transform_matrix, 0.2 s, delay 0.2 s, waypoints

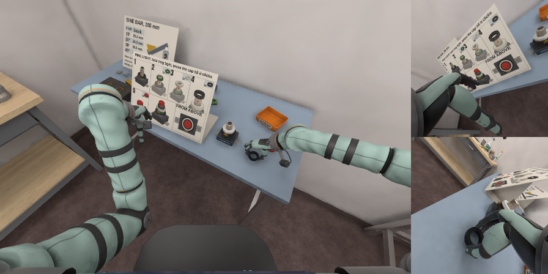R 440 -203 882, 0 0 -100, 53 85 0, 37, tips 13 14 104, 18 64 105, 3 64 105. L 432 193 1064, 0 0 -100, -100 0 0, 81, tips 13 10 103, 18 -89 104, 3 -90 105. Base. Head 0 50. Camera 90 -2 1463, 61 0 -79, 0 -100 0
right matrix: -0.847 0.532 0.000 0.440 0.532 0.847 0.000 -0.203 0.000 0.000 -1.000 0.882; gripper: 0.037; thumb: 0.013 0.014 0.104; index: 0.018 0.064 0.105; middle: 0.003 0.064 0.105
left matrix: 0.000 -1.000 -0.003 0.432 -1.000 0.000 0.001 0.193 -0.001 0.003 -1.000 1.064; gripper: 0.081; thumb: 0.013 0.010 0.103; index: 0.018 -0.089 0.104; middle: 0.003 -0.090 0.105
base: 0.000 0.000 0.000
head: -0.002 0.873

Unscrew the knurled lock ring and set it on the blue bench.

right matrix: -0.852 0.523 -0.005 0.440 0.523 0.852 -0.001 -0.203 0.004 -0.003 -1.000 0.880; gripper: 0.022; thumb: 0.014 0.028 0.102; index: 0.017 0.055 0.104; middle: 0.003 0.060 0.104
left matrix: 0.000 -1.000 -0.002 0.432 -1.000 0.000 0.000 0.193 0.000 0.002 -1.000 1.064
head: 0.008 0.870
